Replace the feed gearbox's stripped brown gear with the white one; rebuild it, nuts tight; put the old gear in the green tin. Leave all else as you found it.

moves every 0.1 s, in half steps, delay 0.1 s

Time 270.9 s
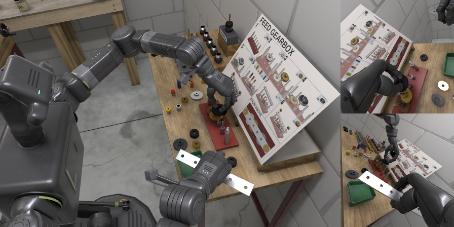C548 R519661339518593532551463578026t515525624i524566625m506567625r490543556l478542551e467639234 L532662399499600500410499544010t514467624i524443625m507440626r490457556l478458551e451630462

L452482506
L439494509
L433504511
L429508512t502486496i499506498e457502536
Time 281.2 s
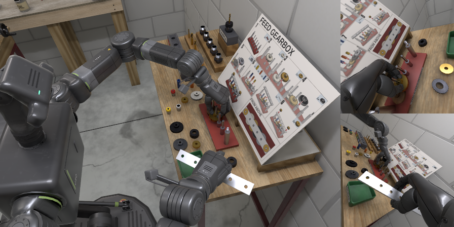C548 R519661339518593532551463578026t515526624i524567626m507567625r490543556l478542551e467640234 L531681409499600500411499545015t515469625i524440626m506439626r490460566l479461559e446639468

Lt500494498i499503498m500503498
Lt501488496i499505497m500505497r500500497l500500498
Lt501484495i499507497m499507497
Lr500500497l501500497
L498492500r500500497
L498488500i498507498r500500497l501499498
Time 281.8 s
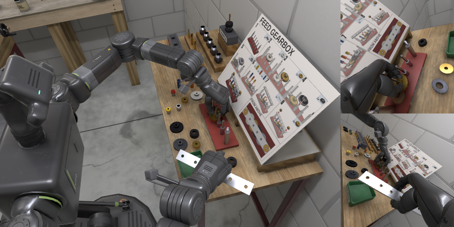C548 R519661339518593532551463578026t515526624i524567626m507567625r490543556l478542551e467640234 L531681409498600500411499545011t516467624i524442625m506441625r490460563l479461557e446639468

L498484500r500500497l500500498
L498480502
L498478500r500499497l500500498
L498478500
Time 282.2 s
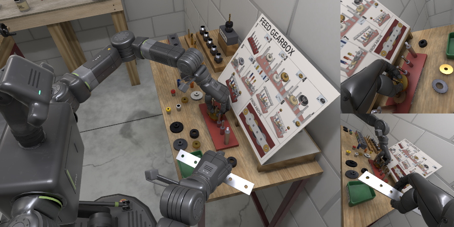C548 R520661339518593532551463578026t515526624i524567626m507567625r490543556l478542551e467640234 L531679409498600500411499545011t515467624i524442626m505440625r490460560l479461554e446638468

L498478500
L498478500r499499499l500499499
L498476500
L498476500
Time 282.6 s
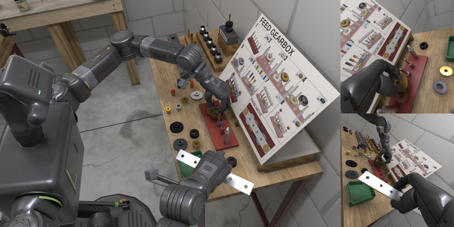C548 R519661339518593532551463578026t515526624i524567626m507567625r490543556l478542551e467640234 L531675409498600500411499545011t515467624i524442626m505440625r490459557l479460552e446637468

L500474500t501487496r500499499l500499499
L500474500
L498474500
L498474500
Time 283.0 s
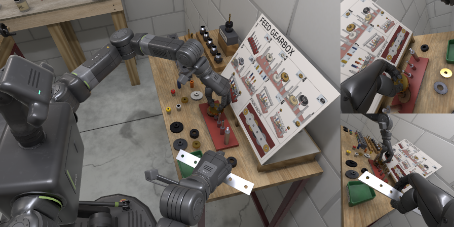C548 R519661339518593532551463578026t515526624i524567626m507567625r490543556l478542551e467640234 L531670409498600500411499545011t515467624i524442626m505441625r490458556l478459551e447635468

L498474500
L498474498
L498476498
L496480500
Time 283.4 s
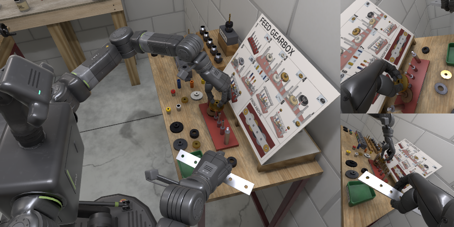C548 R520661339518593532551463578026t515526624i524567626m507567625r490543556l478542551e467640234 L531666409499600500411499545011t515467624i524442626m505441625r490458556l478459551e447633467

L488478503
L476474506e485484509
L459484509
L443498511
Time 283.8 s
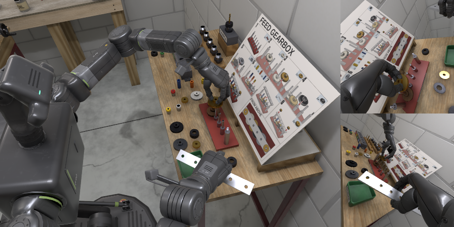C548 R520661339518593532551463578026t515526624i524567626m507567625r490543556l478542551e467639234 L530662409499600500411499545011t515467624i524442626m505441625r490458556l478459551e446631468

L437510513
Rt504525491m499489496 L439512513
L445520510
L449530510
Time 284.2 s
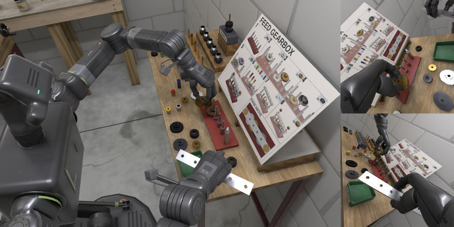C548 R519661339518593532551463578026t516526624i524567626m507567625r490543556l478542551e467639234 L517663411499600500411499545011t515467624i524442626m505441625r490458556l478459551e437633474

L460544507
L474552502
L488558499e489516509
L496558500
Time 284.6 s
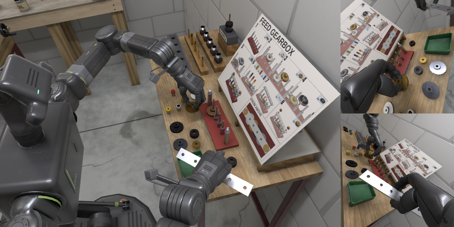C548 R519661339518593532551463578026t517526624i524567626m507567625r490543556l478542551e467639234 L508672412499600500411499545011t515467624i524442626m505441625r490458556l478459551e430637479

L500550500
L498540500
Rt501524492i498486496 L496528500
L496516500
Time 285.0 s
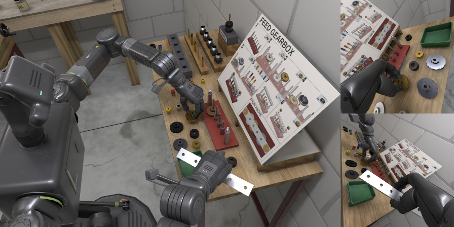C548 R520661339518593532551463578026t517526624i524567626m507567625r490543556l478542551e467640234 L508684413498600500411499545011t515467624i524442626m505441625r490458556l478459551e429641479

L498506500
hold
hold
L498496498
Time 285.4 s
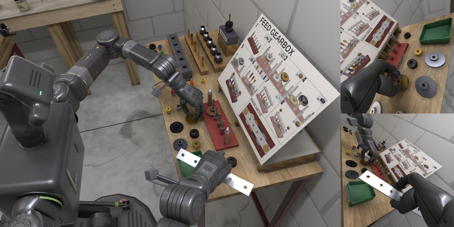C548 R519661339518593532551463578026t516526624i524567626m507567625r490543556l478542551e467640234 L508687413498600500411499545011t515467624i524442626m505441625r490458556l478459551e429642480

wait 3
L500496498t501487496i498508497m501507497r500499499
hold
L498496498
hold
hold
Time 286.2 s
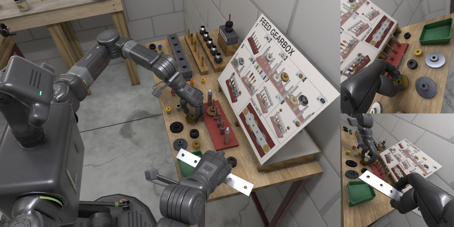C548 R519661339518593532551463578026t516526624i524567626m507567625r490543556l478542551e467640234 L508687412498600500411499545011t515467624i523442625m507441625r490457556l478459551e429642479

L498498500
L498500500
L498502500
L496502500
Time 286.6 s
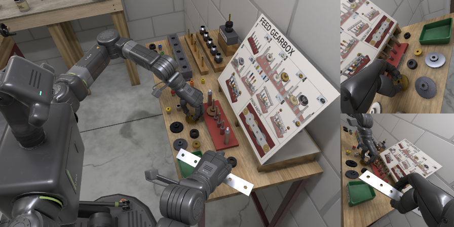C548 R519661339518593532551463578026t516526624i524567626m507567625r490543556l478542551e467640234 L508687412499600500411499545011t515467624i523443625m507441625r490457556l478459551e429642479

L496502500
L498502500
L498502498
L498500498
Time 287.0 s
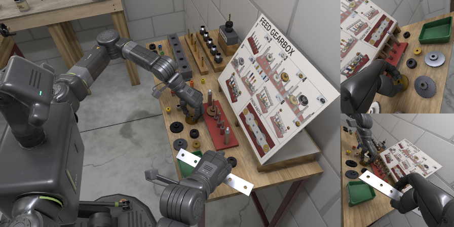C548 R519661339518593532551463578026t516526624i524567626m507567625r490543556l478542551e467640234 L508688413499600500411499545011t515467624i523443625m507441625r490457556l478459551e429642480

L498500498
L500502500
hold
L498496500
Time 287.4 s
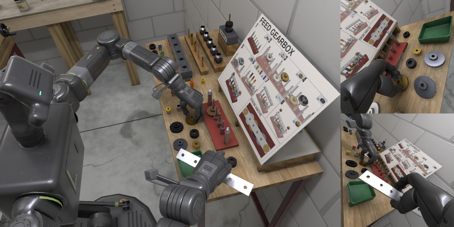C548 R519661339518593532551463578026t516526624i524567626m507567625r490543556l478542551e467640234 L508689412499600500411499545011t515468624i523443625m507441625r490457556l478459551e429643480

Rt500524492i498487496
hold
hold
hold
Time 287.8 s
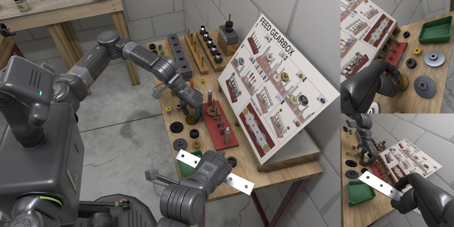C548 R520661339518593532551463578026t515526624i523567625m507567625r490543556l478542551e467640234 L508689412498600500411499545011t515468624i523443625m507441625r490457556l478459551e429643479

hold
L498498500t501491498i499504499m499504498
Lt500499500i500501500m500501500
Lt500501500i500499500m500499500
Lt500501500i500499500m501499500
Lt500502500i500498500m500498500
Lt500502500i500497500m500497500
Lt500507499i500491499m500492499r500502502l500501501
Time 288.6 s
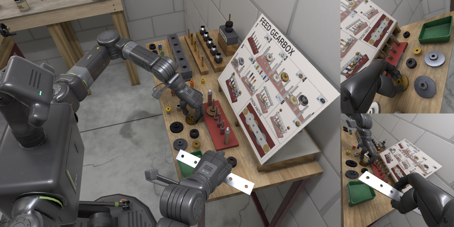C548 R519661339518593532551463578026t515526624i523567625m507567625r490543556l478542551e467640234 L508689412499600500411499545016t515470625i524440626m507438626r490457556l478459551e429643480

Lt500509500i500491500m500493500r500501504l501503503
Rt503524492 Lt500505500r500503505l501502505
Lt500501500r500501506
Lt500498500l500500502
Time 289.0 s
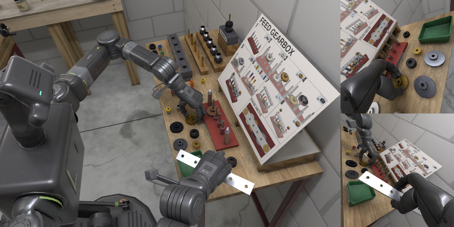C548 R519661339518593532551463578026t515526624i523567625m507567625r490543556l478542551e467640234 L508689412498600500411499545032t515478624i524431626m507431625r490460560l479461555e429643480

L498496500r500499503l500500502
L498492500r500500502
L498484500r500500502l500500502
L498478500l500500502
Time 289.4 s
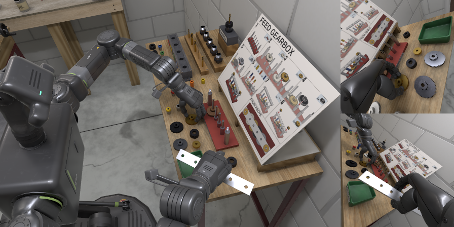C548 R519661339518593532551463578026t515526624i523567625m507567625r490543556l478542551e467640234 L508688413498600500411499545030t515476624i524431626m507431626r490460565l479461558e429642480

L498474500r500500501
L498466498
L498448498
L498430498
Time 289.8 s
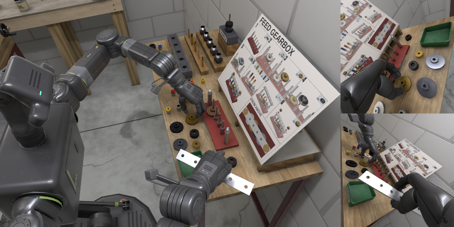C548 R519661339518593532551463578026t515526624i523567625m507567625r490543556l478542551e467640234 L508682413499600500411499545030t515476624i524431626m507431626r490460566l478461559e429641479

L500422500
L512426501
L537438505e527472482
L559456509
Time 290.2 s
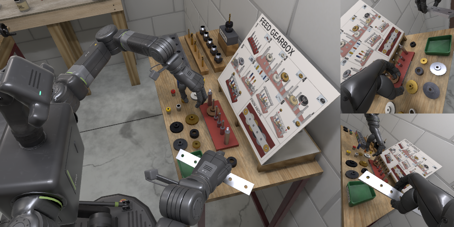C548 R519661339518593532551463578026t515526624i523567625m507567625r490543556l478542551e467640234 L509668413499600500411499545030t515476624i524431626m507431626r490460566l478461559e431636478

L573478512
L573500512
L561520511
L541530509
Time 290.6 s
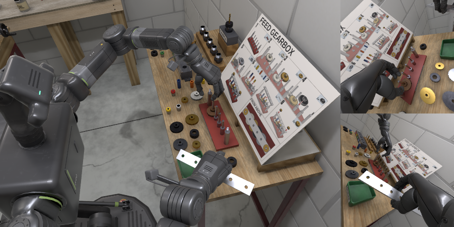C548 R520661339518593532551463578026t515526624i523567625m507567625r490543556l478542551e467640234 L525664416498600499411498545030t515476624i524431626m507431626r490460566l478461559e440633472

L519528507
L502520504
hold
hold
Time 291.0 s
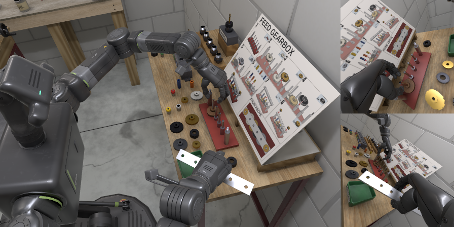C548 R519661339518593532551463578026t515526624i523567625m507567625r490543556l478542551e467640234 L529669417498600500411499545030t515476624i524431626m507431626r490460566l478461559e443636471

L498498498
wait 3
L498498500
hold
L498502500
L498504500
L498506500
